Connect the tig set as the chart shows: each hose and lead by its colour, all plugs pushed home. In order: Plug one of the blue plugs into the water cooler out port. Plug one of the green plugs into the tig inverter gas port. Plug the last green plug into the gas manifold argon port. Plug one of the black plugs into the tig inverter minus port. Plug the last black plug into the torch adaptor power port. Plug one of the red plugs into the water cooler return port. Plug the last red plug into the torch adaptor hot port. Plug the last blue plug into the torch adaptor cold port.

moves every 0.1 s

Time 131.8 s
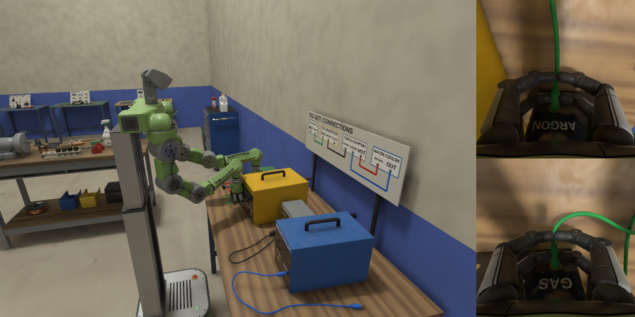C520 R496708610497600498472501596000t518490631i518505631m482510630r482486630e441658558 L527705655500600503474497597000t519508632i518493631m482488630r482512630e452644643

R502500500 L501499500
R500500500 L500499499
R499500499 L498499499
hold
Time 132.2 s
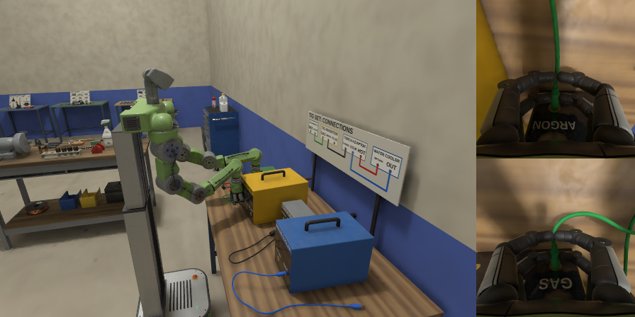C520 R496708610497600498472501596000t518490631i518506631m482510630r482486630e440659558 L527705655500600503474497596000t519508632i518493631m482488630r482512630e451645642

hold
R499499499
hold
hold
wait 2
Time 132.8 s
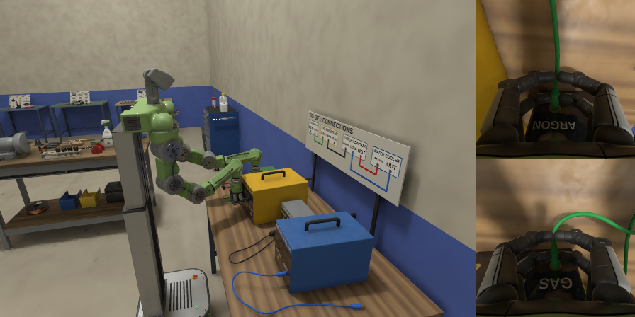C520 R496708610497600497472502596000t518490631i518506631m482510630r482487630e440659558 L527705655500600503474497596000t519508632i518493631m482488630r482512630e451645642

Rt500516487i500476480m500478483r500524483 Lt500484486i500524480m500524482r500477482
Rt500501496i500496493m500495494r500508494 Lt500500495i500505493m500507494r500494494
Rt500488499i500515499m500511500r500492500 Lt500514499i500486499m500491500r500510500
Rt500484501i500520500m500515501r500488501 Lt500517500i500481500m500487500r500514500
Rt500484502i500521501m500516501r500487501 Lt500515501i500479501m500485501r500515501
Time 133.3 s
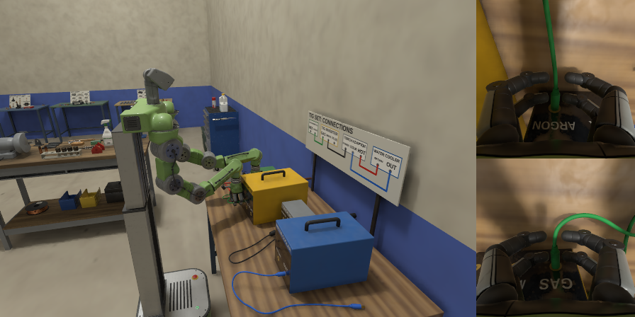C520 R496708610497600497472502596026t518478631i518520630m482521630r482479630e440659557 L527705655500600503474497596026t519522631i518480630m482479630r482521630e450645642

Rt500493501i500511501m500509501r500492501 Lt500506500i500490501m500492501r500508501
Rt500499500i500503500m500502500r500498500 Lt500501500i500497500m500498500r500502500
Rt500502499 Li500501500r500499500
Lm500501500
Ri500499500 Li500501500
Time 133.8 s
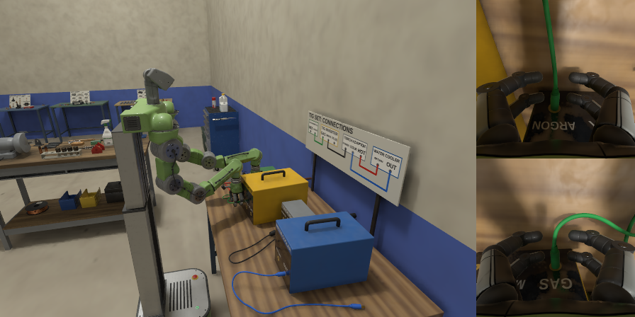C520 R496708610497600497472502596035t518475631i518526630m482525630r482475631e440659557 L527705655500600503474497596035t519526631i518474630m482475630r482526630e450645642

R496490497 L494489498
R492479494t500498500i500501500m500502500r500499500 L487476497t500502500i500498500m500498500r500502500
R487469484500498499500 L476462496500498500500t500507501i500492502m500492502r500508502
R483465472500497499500 L465453494500497500500t500510506i500487509m500487509r500513509
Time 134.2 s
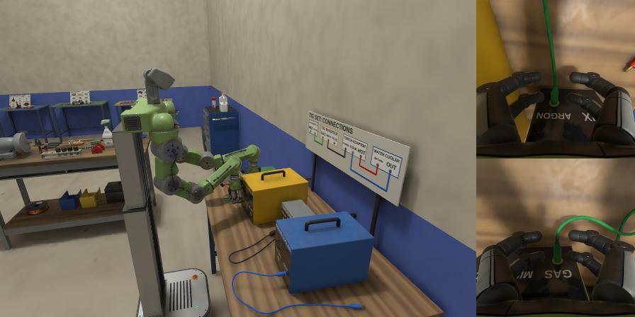C520 R493701607498600498470502596036t518474631i518526630m482526630r482474631e438657555 L522697654500600503473497596040t519528631i518472631m482473631r482528631e446645641

R482471459500496499500r500499500 L459449492500496499500t500514513i500488514m500487514r500513514
R482481449500495500500 L457450490500495496500t500513514i500491512m500491512r500509512
R484491444499494501500e484495482 L458455485500494492500i500493508m500492508r500507508e454490490
R486497443499494501500 L459459480501494488500m500496503r500504503
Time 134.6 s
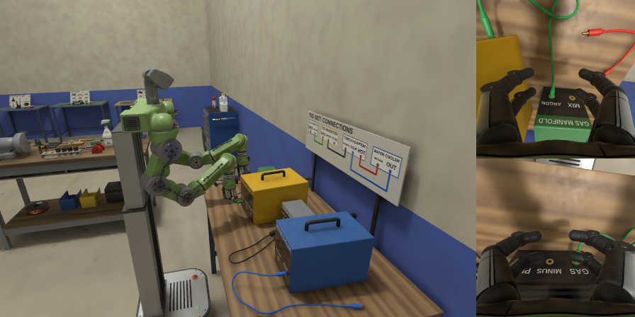C520 R486692588499600498464501593037t518473631i518527630m482527630r482473631e427654543 L505676649508600504466499594071t519544646i518457645m482458645r482543645e428642638

R487500445499494500500 L461463472500494486500
R486501447499494500500 L462466463498493487500
R488501457499496500500 L466471454495493489500e458501490
R492501470499497500500 L473478448492493492500e469502494
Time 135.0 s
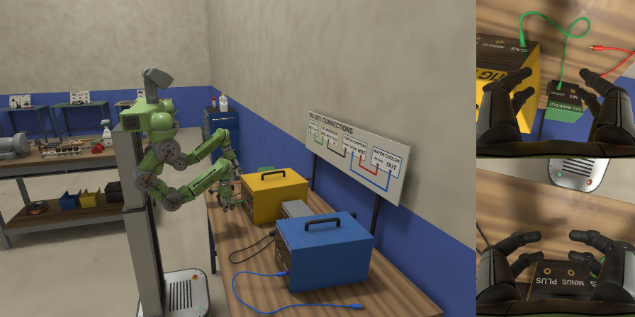C520 R481691567499600499457500590037t518473631i518527630m482527630r482473631e415654534 L491661634528596504458508590074t519545647i518455647m482455647r482545646e407643633

R497501484 L482486443490493495500e482502496
R500500494 L489491439490493498500e494500496
L494496438490494501500e503498495
L497498439490494502500e508497493
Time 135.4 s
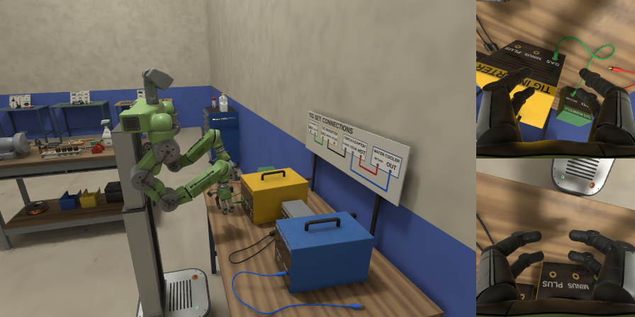C520 R481692563499600498455501589037t518473631i518527630m482527630r482473631e413654533 L486657610533594495450522584074t519545647i518455647m482455647r482545646e403644631

L498499449491495502500e511500492
L498500465494497502500e510502493
R498500500 L499499481
L500499491498500500500
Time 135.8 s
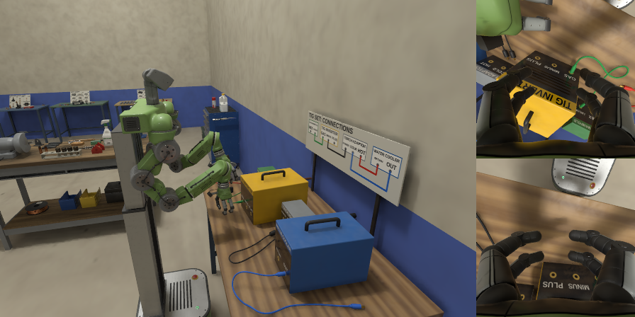C520 R481692563499600498455501589037t518473631i518527630m482527630r482473631e413654533 L486657595531595490445527579074t519545647i518455647m482455647r482545646e407644628

Re494475497 L500500497498500500500
Re494475498
Re494475498
Re494475498
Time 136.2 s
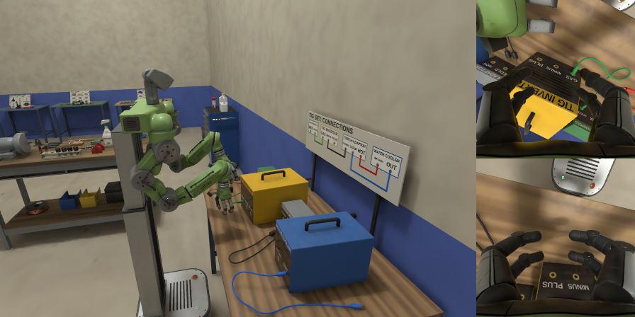C520 R481692563499600498455501590037t518473631i518527630m482527630r482473631e412654533 L486657593531594488445528578074t519545647i518455647m482455647r482545646e407644628

hold
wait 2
B501497500
B503488500
B505476501
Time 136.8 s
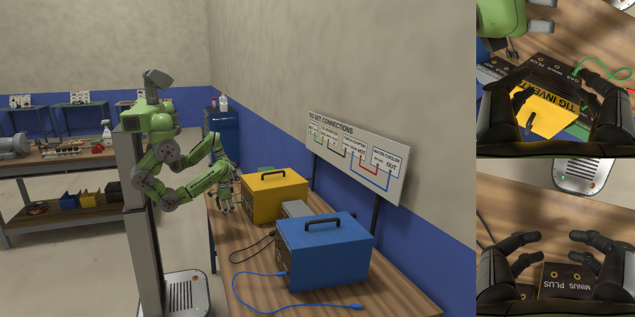C520 R482691561499600497455502590037t518473631i518527630m482527630r482473631e413654532 L487657592531594487445529578074t519545647i518455647m482455647r482545646e408644626

B507465501
B509455501
B510447501
B511443502
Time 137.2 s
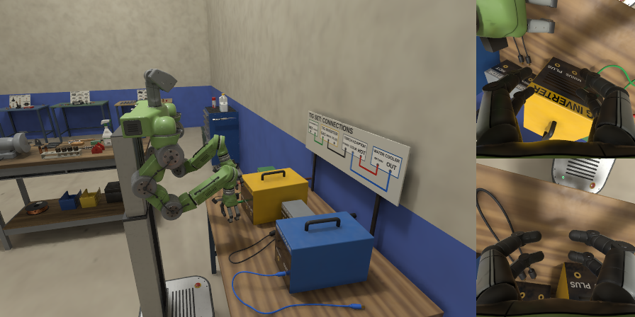C520 R490692542499600498455501589037t518473631i518527630m482527630r482473631e420654515 L495657572531594488444528578074t519545647i518455647m482455647r482545646e415644609

B512441502
B512440502
B511443502
B510449502
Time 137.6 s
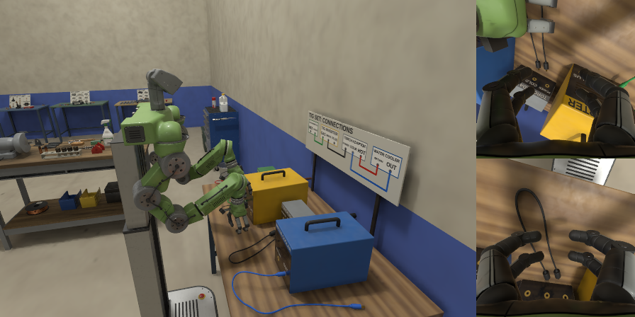C520 R499692522499600498455501589037t518473631i518527630m482527630r482473631e431654492 L504657553531594488444528578074t519545647i518455647m482455647r482545646e425644587

B508457501
B506466501
R498499503499500500500 B504477500
B502489500
